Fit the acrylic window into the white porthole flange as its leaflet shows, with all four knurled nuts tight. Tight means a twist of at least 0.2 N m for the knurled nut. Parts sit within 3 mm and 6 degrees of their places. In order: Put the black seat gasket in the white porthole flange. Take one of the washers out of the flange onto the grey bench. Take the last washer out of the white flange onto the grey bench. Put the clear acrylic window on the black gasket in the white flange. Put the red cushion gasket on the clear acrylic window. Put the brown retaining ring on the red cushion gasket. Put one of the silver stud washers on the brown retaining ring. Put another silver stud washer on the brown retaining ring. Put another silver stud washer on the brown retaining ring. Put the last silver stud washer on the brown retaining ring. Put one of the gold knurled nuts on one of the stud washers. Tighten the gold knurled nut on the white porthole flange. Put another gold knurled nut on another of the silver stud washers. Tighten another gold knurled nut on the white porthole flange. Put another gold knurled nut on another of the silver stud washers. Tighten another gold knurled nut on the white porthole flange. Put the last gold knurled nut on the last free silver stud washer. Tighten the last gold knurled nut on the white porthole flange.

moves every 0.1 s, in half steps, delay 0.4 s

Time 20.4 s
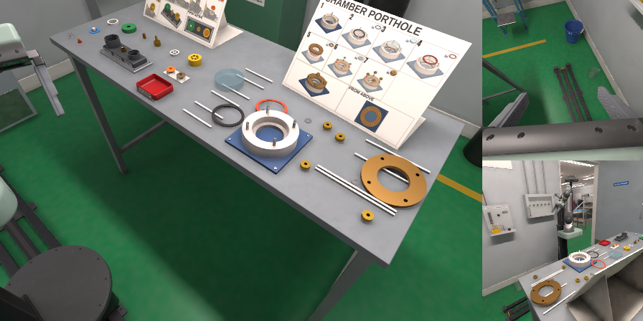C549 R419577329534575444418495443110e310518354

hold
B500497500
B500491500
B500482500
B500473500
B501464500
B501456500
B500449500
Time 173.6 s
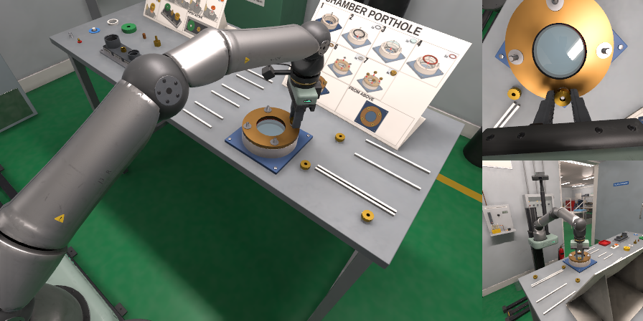C549 R536640404500600500521500598024e465573349

R500502502502606500500
R500502502500606500500e488514512
R500502500500606500500
R500502500500598500500
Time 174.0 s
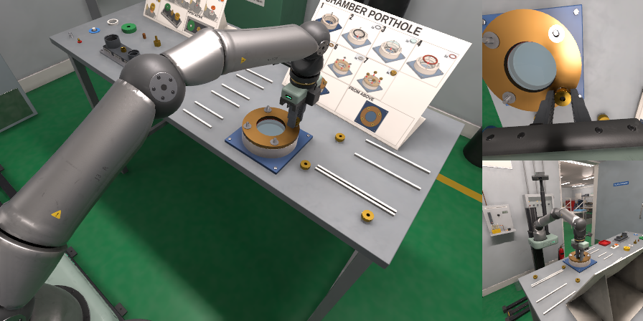C549 R536640404500600500579500561024e463574351

R500502500500560500500
R500502500500522500500
hold
hold
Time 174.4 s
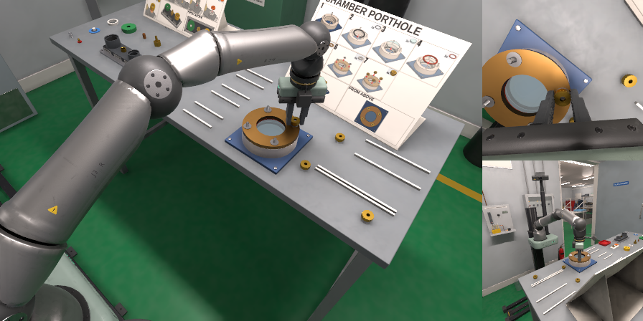C549 R536640404500600500599500485024e462576353

R500502500500486500515
R500502500500466500510
R500502500500436500500
R500498500500410500500
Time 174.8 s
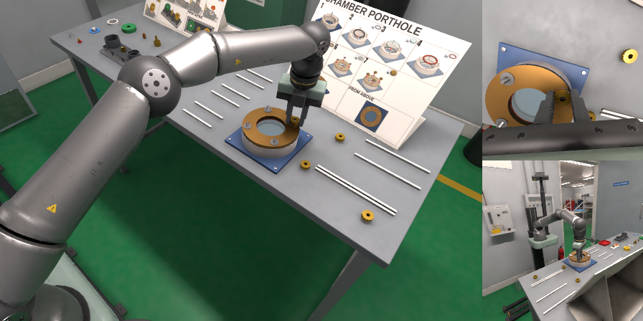C549 R536640404500600500595500467024e461576353

R500498500500398500500
R500498500500394500500
R500500500500394500500
R500500500500394500500
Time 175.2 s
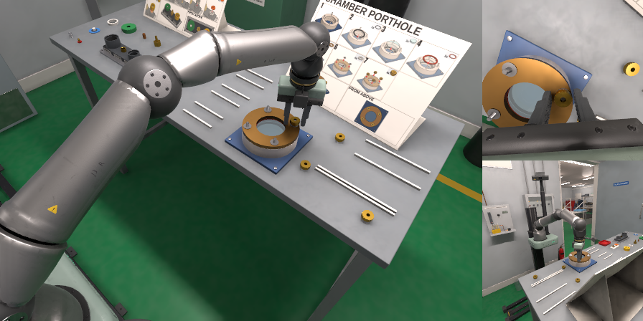C549 R536641404500600500600500503034e462575352

R500500500500394500500
R500500500500396500500
R500500500500396500500e503496495
R500500500500394500500
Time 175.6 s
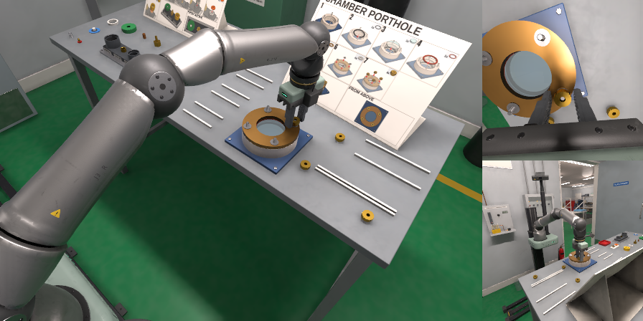C549 R536640404500600500567500574034e464573350

R498500500500394500500
R502500500500394500500
R502500500500394500500
R500500500500396500500
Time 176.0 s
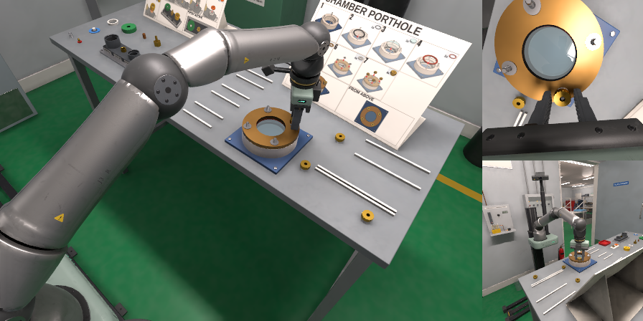C549 R536640404500600500483500598034e465572348

R500498500500396498500
R500500500500394498500
R500500500500394500500
R500500500498394500500
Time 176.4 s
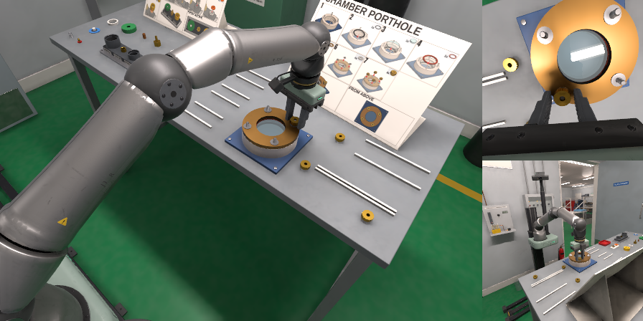C549 R536640404500600500423500563034e468571346

R500500500500394500500
R500502500500396500500
R500500500500396500500e505500495
R500500500500394500500
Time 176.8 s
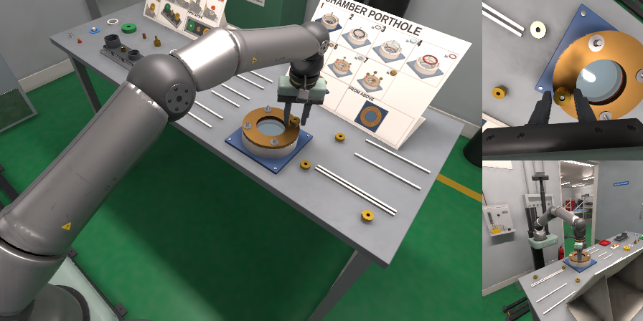C549 R536640404500600500401500488034e470570343

R500500500500394500500
R500500500500394500500
R500500500500396500500
R500500500500402500500
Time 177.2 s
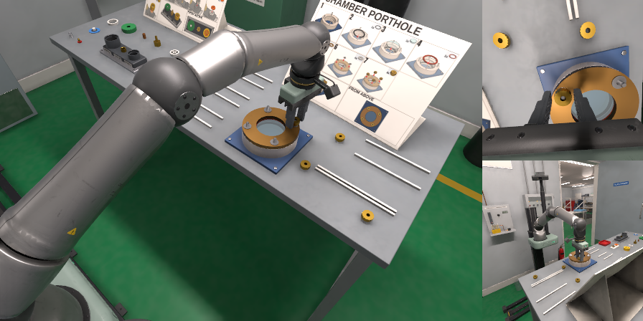C549 R536640404500600500440500420034e472570341

R500500500500438500500
hold
hold
hold
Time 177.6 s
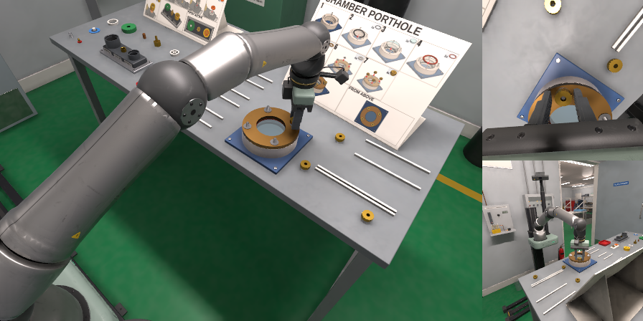C549 R536640404500600500515500401034e474570339

R500500500500514500478
R500500500500532500500
R498500502500562500500
R498500502500592500500
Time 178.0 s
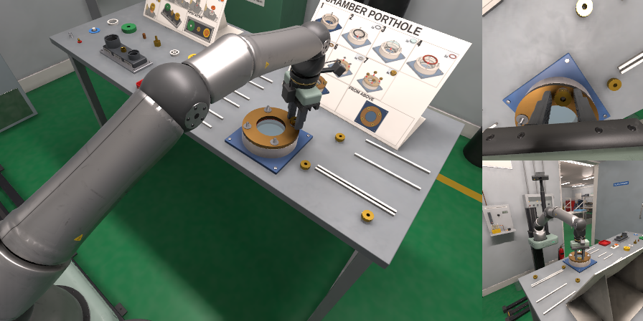C549 R536640404500600500533500406034e475570339

R500500502500604500500
R500500502500606500500
R498500502500606500500
R498500502500606500500
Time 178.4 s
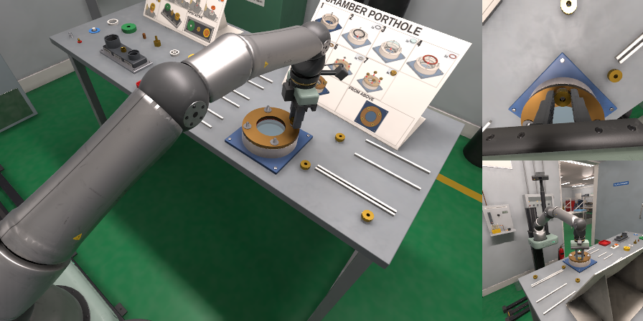C549 R536640404500600500498500400025e473570340

R498500502500606500500
R500500502500606500500e482504515
R500500502500606500500
R500500502500606500500
